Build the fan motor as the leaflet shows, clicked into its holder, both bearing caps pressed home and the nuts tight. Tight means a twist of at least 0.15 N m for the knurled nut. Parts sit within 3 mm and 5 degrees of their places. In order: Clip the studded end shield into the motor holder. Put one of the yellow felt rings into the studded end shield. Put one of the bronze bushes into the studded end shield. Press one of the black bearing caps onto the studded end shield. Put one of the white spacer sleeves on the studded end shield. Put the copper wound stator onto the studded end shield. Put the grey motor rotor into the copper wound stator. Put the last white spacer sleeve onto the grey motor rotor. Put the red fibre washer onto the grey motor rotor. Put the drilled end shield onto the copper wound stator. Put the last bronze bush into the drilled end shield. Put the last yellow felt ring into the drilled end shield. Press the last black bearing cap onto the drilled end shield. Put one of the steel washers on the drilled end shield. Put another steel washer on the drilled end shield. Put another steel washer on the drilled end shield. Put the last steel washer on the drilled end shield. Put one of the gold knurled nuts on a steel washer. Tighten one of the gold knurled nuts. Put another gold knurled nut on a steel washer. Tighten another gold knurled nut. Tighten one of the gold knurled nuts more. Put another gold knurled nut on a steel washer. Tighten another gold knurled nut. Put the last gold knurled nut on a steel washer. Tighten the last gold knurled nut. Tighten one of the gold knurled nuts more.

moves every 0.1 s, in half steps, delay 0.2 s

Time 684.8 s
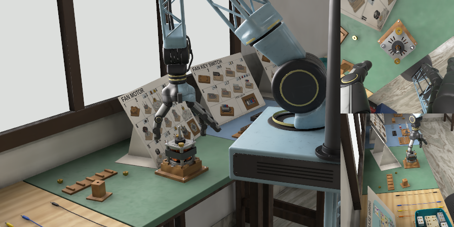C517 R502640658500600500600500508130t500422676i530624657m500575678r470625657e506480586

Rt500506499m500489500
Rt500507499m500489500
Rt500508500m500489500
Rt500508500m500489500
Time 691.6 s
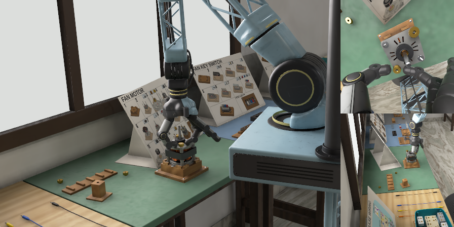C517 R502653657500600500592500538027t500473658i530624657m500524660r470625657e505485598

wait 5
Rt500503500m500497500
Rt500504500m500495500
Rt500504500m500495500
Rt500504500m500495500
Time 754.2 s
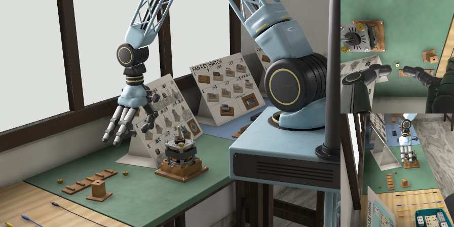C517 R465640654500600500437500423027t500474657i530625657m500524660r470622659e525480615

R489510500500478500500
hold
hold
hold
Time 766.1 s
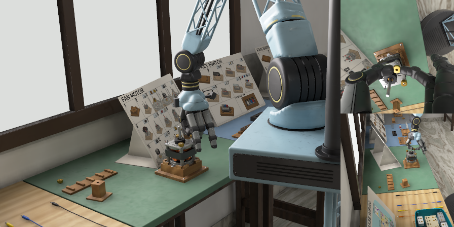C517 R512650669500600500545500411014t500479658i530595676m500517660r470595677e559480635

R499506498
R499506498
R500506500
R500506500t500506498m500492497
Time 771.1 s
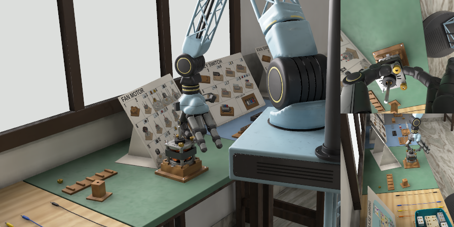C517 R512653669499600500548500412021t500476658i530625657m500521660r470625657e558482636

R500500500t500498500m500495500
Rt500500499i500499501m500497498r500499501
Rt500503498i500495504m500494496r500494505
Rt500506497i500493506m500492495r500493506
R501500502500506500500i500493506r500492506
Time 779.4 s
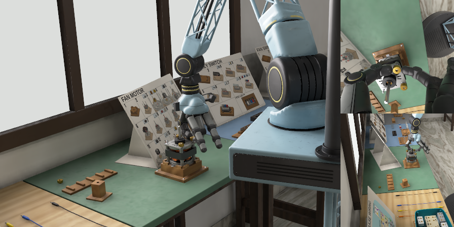C517 R512653669500600500547500412018t500478658i530624657m500519660r470624657e557482636

Rt500500499m500498498r500500501
Rt500502498i500495504m500495496r500495504
Rt500505497i500493506m500492495r500493506
R500500500500516500500i500492506r500492506
R500498500500550500500t500505498i500492506m500491496r500492506
R500498500500574500500i500492506r500492506
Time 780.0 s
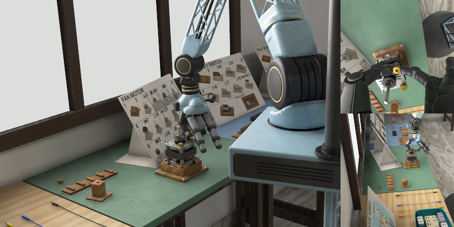C517 R512653669500600500546500411015t500478657i530619661m500516659r470619661e557482636

R500498500500580500500t500505498i500492505r500492505
R501498502500580500500t500506498i500492505r500492505
R500498500500580500500i500492505r500492505
R502498499500560500500i500492505m500491496r500492505
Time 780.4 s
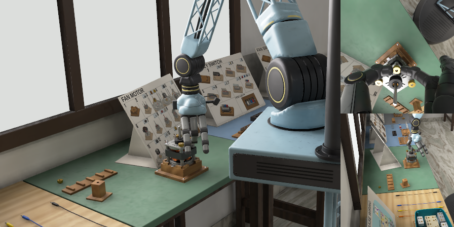C517 R512653669500600500495500400014t500479657i530609668m500516659r470609668e550480632

R502498499500528500500i500492504r500492504
Ri500492504r500492504
hold
hold
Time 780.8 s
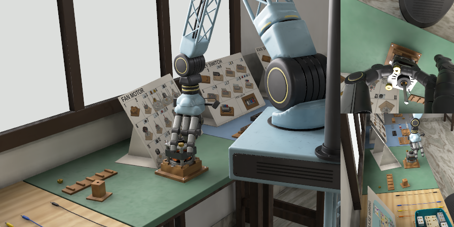C517 R512653669499600500460500408014t500479657i530599674m500516660r470599674e547480630

Rt500503499i500499500m500495498r500499500
Rt500500499i500502499m500499500r500502499
Rt500499500m500501500
hold
Rt500499500m500501500
Rt500499500
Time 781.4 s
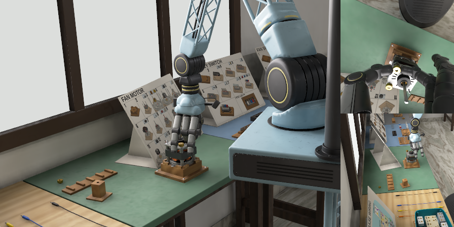C517 R512652669500600500461500408018t500477658i530597675m500518660r470597675e547480630

Rt500496499m500504499
R500500500t500495499
Rt500497500i500506497m500504500r500506497
Rt500500501i500515491r500515491
R500500500500482500500i500519488r500519489
R500500500500450500500i500518488r500518488
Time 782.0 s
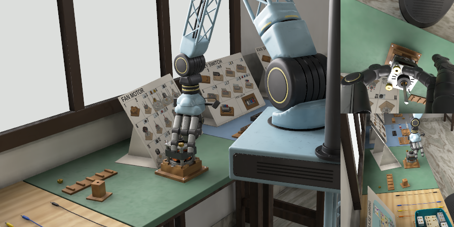C517 R512653669500600500461500408026t500473657i530601673m500522660r470601673e547480630

R500500500500428500500i500512491r500512491
R500500500500422500500i500507494e524504515
R500500500500420500500i500504497r500504496
R500500500500420500500i500503498
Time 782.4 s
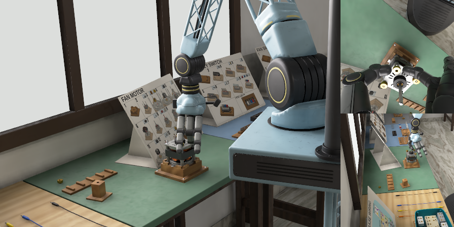C517 R512653669500600500506500400025t500474658i530622659m500523660r470622660e552481633

R501500502500438500500r500503497
R500500500500472500500r500503497
hold
hold
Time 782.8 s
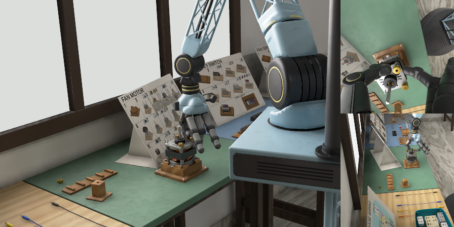C517 R513653669500600500548500412025t500474658i530625657m500523660r470621660e557482636

Rr500503497
Rt500504500m500497500r500504496
Rt500505500m500495500
Rt500505500m500495500r500505495
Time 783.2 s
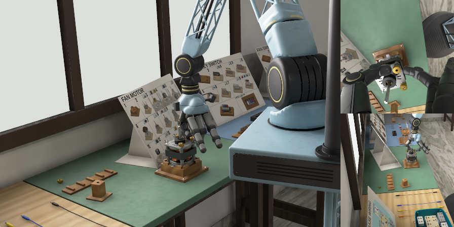C517 R512653669500600500548500412025t500475658i530625657m500523660r470620661e557482636

Rt500499500m500495500
Rt500499500m500499500
Rt500501499i500499501m500496498r500504496
Rt500505497i500495504m500493496r500501500
Rt500506497i500491508m500491495r500496503
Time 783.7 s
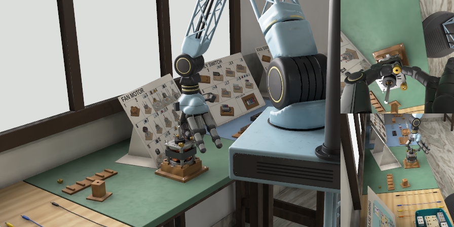C517 R512652669500600500547500412018t500477658i530624657m500518660r470619662e557482636

R500500500500518500500m500492496r500493505
R500498500500550500500t500506498i500492506m500491496r500492506
R500498500500572500500i500492506r500492505
R500500500500578500500i500492505r500492505
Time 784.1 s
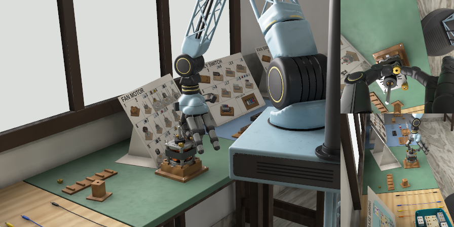C517 R512653669500600500532500405015t500479657i530615665m500517659r470613667e555481635

R500500500500580500500i500493504r500492505
R500498500500580500500i500495503r500492505
R500498500500562500500i500493504
R502500499500530500500
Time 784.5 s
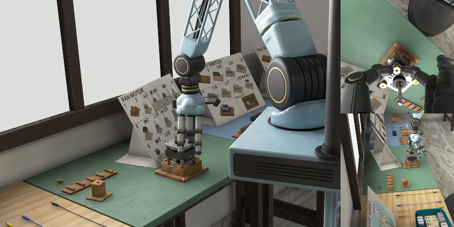C517 R512653669500600500473500404014t500479657i530606671m500516659r470603673e549480631

hold
Ri500497501
hold
Rt500503499m500495498
Rt500501500i500502499m500499500
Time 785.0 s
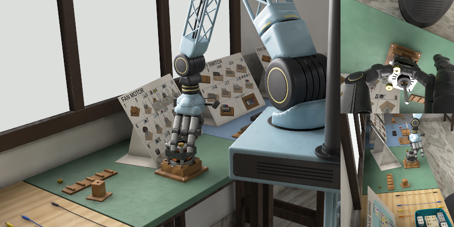C517 R512653669500600500460500408015t500479658i530598675m500517660r470600675e547480630

Rt500499500m500501500
R500500500
Rt500499500i500501500m500501500
Rt500498500
Rt500496500m500504500
Rt500495499m500504499
Rt500498500i500505497r500506497
Ri500514491m500502500r500514491
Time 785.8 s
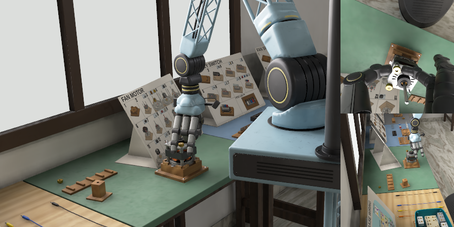C517 R512653669500600500460500408023t500474658i530601674m500521660r470600675e547480630

R500500500500482500500i500518488r500517488
R500500500500450500500i500514490r500514489
R500500500500428500500t500501500i500510492r500511491
R500500500500420500500i500505495r500507494
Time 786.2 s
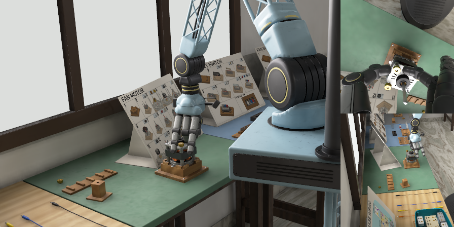C517 R512653669500600500476500403026t500474658i530619662m500523660r470616664e549480632

R500500500500420500500i500505496r500505496e527504516
R500500500500420500500i500504496
R500500500501438502500
R500500500501472502500
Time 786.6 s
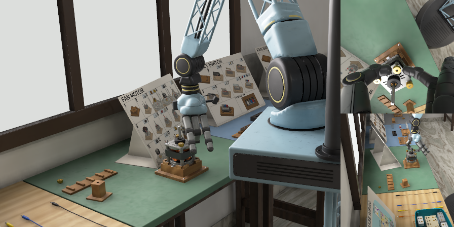C517 R512653669500600500536500407025t500475658i530621660m500523660r470624657e556481636

Ri500503497
hold
hold
R502500499500500500500t500503500m500497500
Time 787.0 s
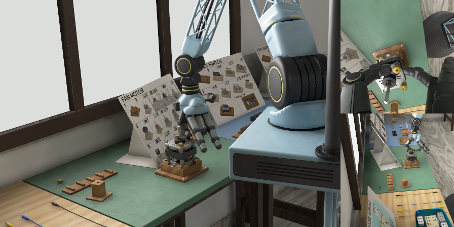C517 R512653669499600500548500412025t500475658i530621661m500523660r470625657e557482636

R500500500t500505500m500496500
Rm500496500
Rt500504500m500496500
Rt500498500m500496500
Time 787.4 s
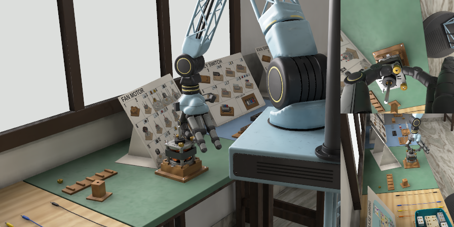C517 R512653669500600500548500412018t500478658i530620661m500520660r470625657e557482637

Rt500500499m500498499
Rt500502498i500501499m500495497r500495505
Rt500505498i500497503m500492496r500493506
R500500500500518500500t500505498i500493505r500493506
R500498500500550500500t500506498i500493505m500491496r500492506
R500498500500572500500i500492505r500492506
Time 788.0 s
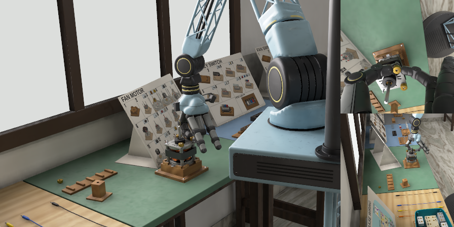C517 R512653669500600500547500411015t500479657i530618663m500517659r470619662e557482636

R500498500500580500500i500492505r500492506
R502498499500582500500i500492505r500492505
R502498499500580500500i500492505r500493504
R502498499499560498500i500492504r500495503
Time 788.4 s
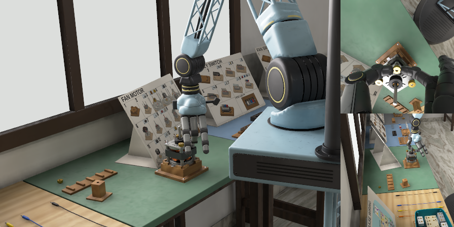C517 R512653669499600500495500400015t500479657i530607670m500517659r470610669e550480632

R502500499499528498500r500494503
R502500499500508500500
Ri500496502r500495502
R501498497500498500500r500495502
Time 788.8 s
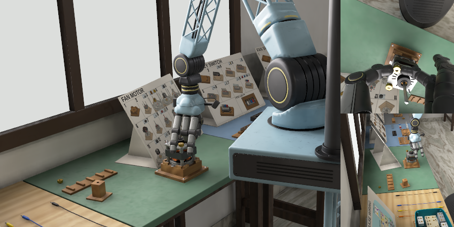C517 R512653669500600500460500408015t500479657i530598675m500517659r470602673e547480630

Rt500503499i500499501m500496498r500499501
Rt500501500i500502499m500500501r500503499
Rt500499500m500501500
hold
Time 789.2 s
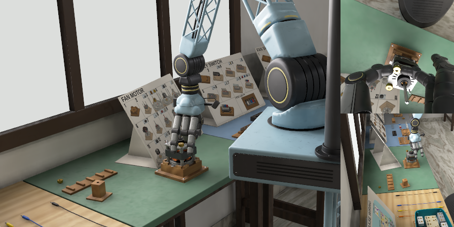C517 R512653669500600500460500408016t500478658i530597676m500518660r470600674e547480630

Rt500499499m500501499
R500500500t500499499
Rt500497500m500503500
Rt500497500
hold
Rt500499500i500513492m500502500r500512493
R500500500500482500500i500516490r500515490
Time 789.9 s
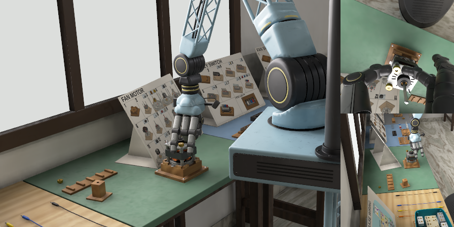C517 R512653669500600500460500408023t500475658i530598675m500521660r470601674e547480630

R500500500500450500500i500519488r500514490
R501500502500428500500i500515490r500512491
R500500500500420500500t500501500i500510492r500510492
R500500500500420500500e530506517
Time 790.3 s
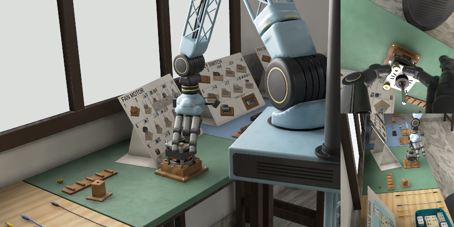C517 R512653669500600500484500401025t500474657i530617663m500522660r470616664e551480633

R500500500500420500500i500504497r500502498e530506517
R500500500500438500500i500505496r500504496e527506516
R500500500501472502500i500503497e515504509
Re503500503
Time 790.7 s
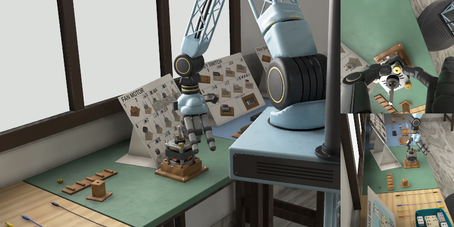C517 R512653669500600500542500409024t500475657i530623659m500522660r470621660e557482636

R499500498500500500500i500501499
Ri500503497r500503497
hold
Rt500503500i500502498m500497500
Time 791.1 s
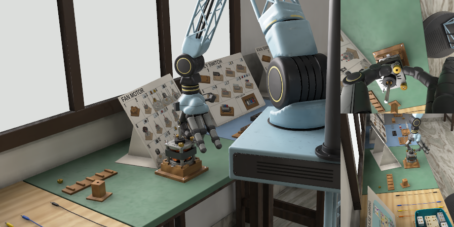C517 R512653669500600500548500412024t500475657i530622659m500522660r470621660e557482637

Rt500505500m500496500
Rm500496500
Rt500500501m500496500
Rt500498500m500496500
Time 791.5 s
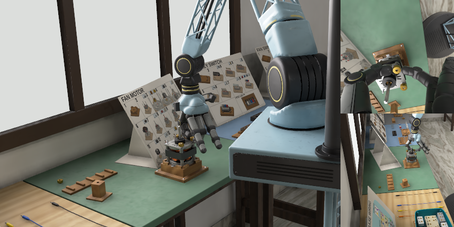C517 R512653669500600500548500412017t500478658i530622660m500519660r470621661e557482637

Rt500500499m500499499
Rt500503498i500500499m500496498r500502498
Rt500506497i500496503m500493496r500497502
R500500500500518500500i500493505m500492496r500494505
R500500500500550500500t500506498i500494504m500492496r500494505
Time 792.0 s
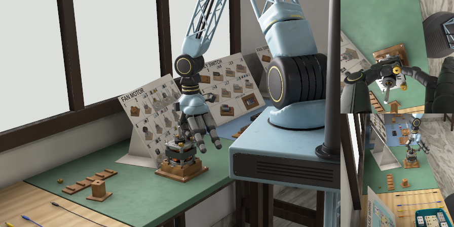C517 R512653669500600500548500412015t500478657i530617663m500517659r470618663e557482637

R500498500500574500500i500497502r500496503
R500498500500580500500i500499500m500492497r500496503
R500500500500580500500
R500500500500580500500r500497502
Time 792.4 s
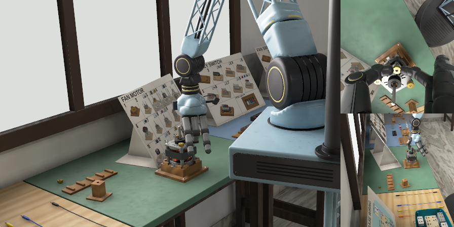C517 R512653669500600500503500400014t500479657i530606672m500517659r470611668e552481634

R502498499500562500500e471496480
R502498499500530500500
hold
hold
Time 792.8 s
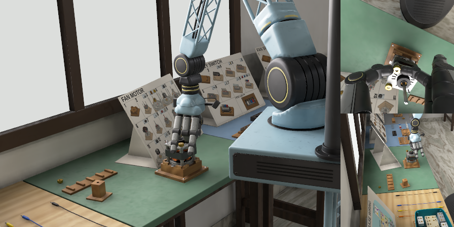C517 R512653669500600500460500408014t500479657i530603674m500517659r470608670e547480630

Rt500504498i500504497m500493497
Rt500501499i500502499m500498499
Rt500499500i500501500m500501500
hold
Rt500499500
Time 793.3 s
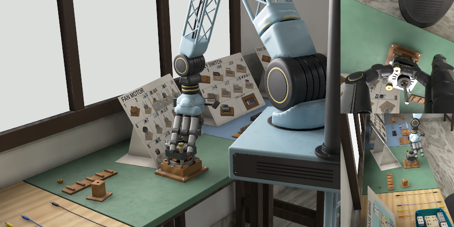C517 R512653669500600500460500408015t500479657i530602674m500517660r470608670e547480630

Rt500499500i500499500m500501500
Rt500497500i500504498m500504500r500503498
Rt500496500i500505497m500505500
hold
Rt500499500i500510493r500508494
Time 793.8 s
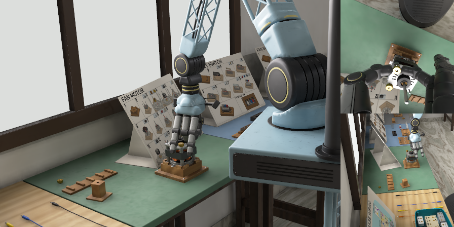C517 R512653669500600500460500408021t500476657i530604673m500520660r470609670e547480630

R500500500500494500500i500512491r500511492
R500500500500466500500i500514489r500510492
R500500500500436500500i500510492
R501500502500422500500i500507494r500505496
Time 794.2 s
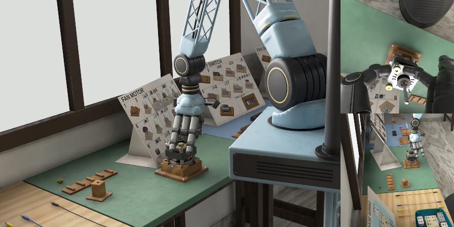C517 R512653669500600500464500407026t500474657i530615665m500523660r470618663e548480631

R500500500500420500500r500504496
R500500500500420500500
R500500500500426500500i500503497
R500500500500456500500
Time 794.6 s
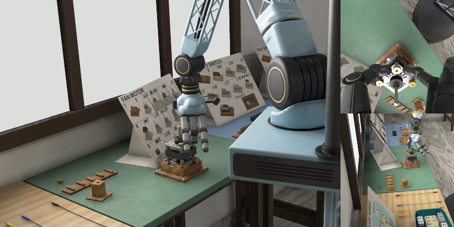C517 R512653669500600500522500402026t500474657i530622659m500523660r470623658e555481635

R500500500501486502500
hold
R500500500500500500500i500504496
hold
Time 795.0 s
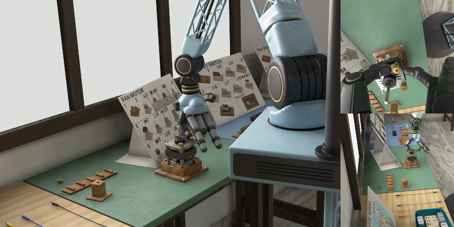C517 R512653669500600500548501412026t500474657i530622660m500523660r470624657e558482637

hold
Ri500504496
hold
hold
Rt500503501i500503497m500497500
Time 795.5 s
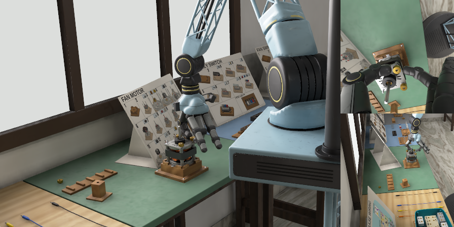C517 R512653669500600500548500412026t500474657i530622659m500523660r470625657e558482637

Rt500505501m500495500
Rm500495500
Rt500504500m500495500
Rt500499500m500499500
Rt500501498i500503498m500497498r500499501
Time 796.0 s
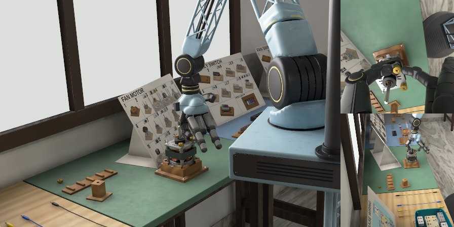C517 R512653669500600500548500412017t500478659i530621660m500519660r470625657e558482637

Rt500503497i500499501m500493496r500494505
Rt500505497i500494505m500491495r500493506
R500500500500518500500i500492506r500492506
R500498500500550500500t500506498i500491507m500491496r500492506
R500498500500574500500i500492506r500492506
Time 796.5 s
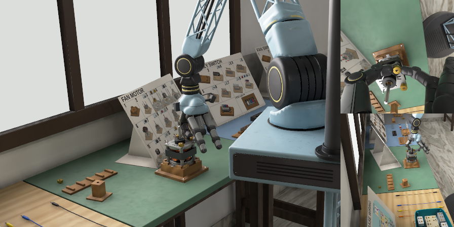C517 R512653669500600500547500412015t500478657i530619662m500517659r470619662e557482637

R500498500500580500500i500492505r500492505e462492475
R502500499500580500500i500495503r500492505
R502500499500580500500i500497502r500492505
R502498499500562500500i500495503r500492505
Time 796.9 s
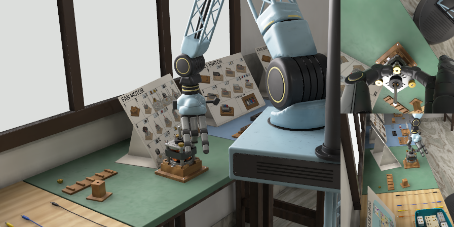C517 R512653669500600500495500400015t500479658i530608670m500517659r470609669e550480632

R502498499500530500500i500495503r500492504
Ri500498501r500493503
Ri500498501r500495502
hold
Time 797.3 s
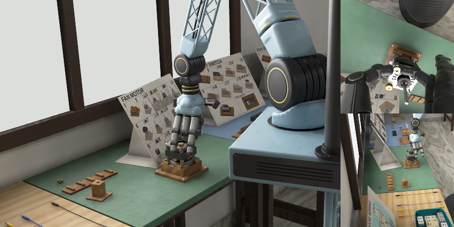C517 R512653669500600500459500409014t500479658i530603673m500517659r470599674e547480630

Rt500503499i500499500m500495498r500499500
Rt500500499i500501500m500499500r500502499
Rt500499500m500501500
hold
R500500500t500499500i500499500m500501500
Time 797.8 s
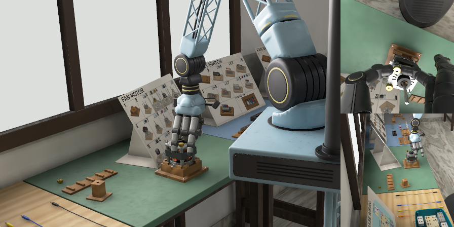C517 R512653669500600500460500408016t500478658i530604673m500518660r470597675e547480630

Rt500499500i500501499
Rt500496500i500500499m500503499
Rt500496500m500504499
Rt500498500i500504498r500505498
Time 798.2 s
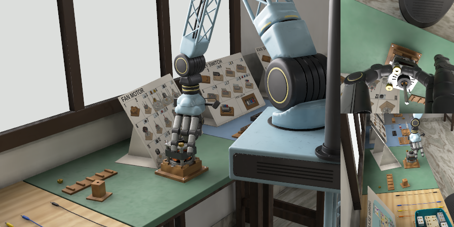C517 R512653669500600500460500408019t500477658i530603673m500519660r470598675e547480630

Ri500513492m500502501r500516491
R500500500500482500500i500514490r500519488
R500500500500450500500i500513490r500516489
R500500500500428500500r500512491
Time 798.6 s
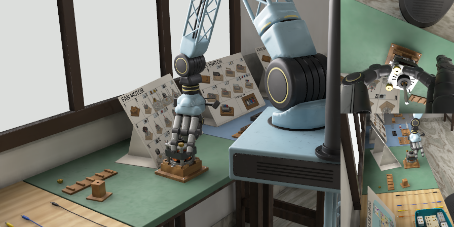C517 R512653669500600500461500408025t500474658i530611668m500523660r470608669e548480631

R500500500500420500500i500507494r500508494
R500500500500420500500
R500500500500420500500r500502498
R500500500500438500500i500502498e522506514
